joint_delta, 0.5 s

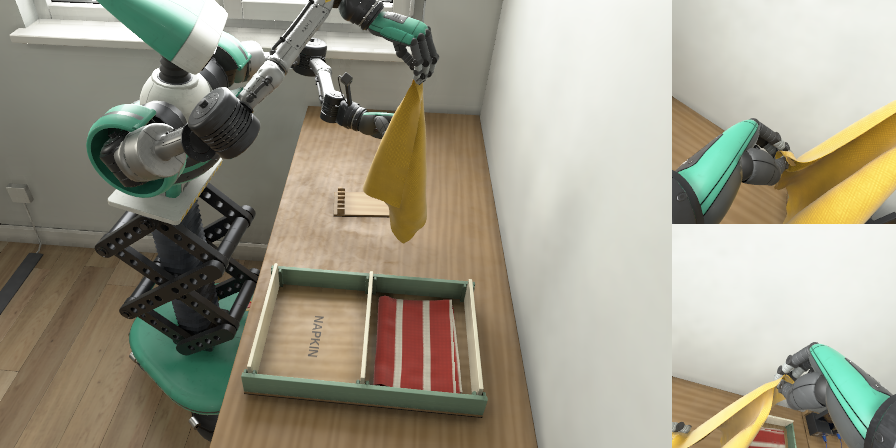R joints 129 16 -77 74 61 -92 58, 609 -27 488, 34 -3 -94, 93 -11 34, 0, tips 17 50 120, 24 57 126, 4 54 124, -13 51 122, -28 53 109. L joints 83 54 -79 125 5 -54 160, 587 51 265, 58 -79 -22, -81 -59 -2, 0, tips 14 -51 120, 22 -57 126, 4 -55 126, -13 -50 122, -28 -52 110. Torso joints 211. Base. Camera 691 -1041 975, -18 73 -66, 97 24 0

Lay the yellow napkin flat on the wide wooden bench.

R497497498499498500504500t504527482i495478489m500492496r500500500l500500500 L461485524495473494508503t501518504i498496500m500494500r500487501l500490500 T502 B500500500
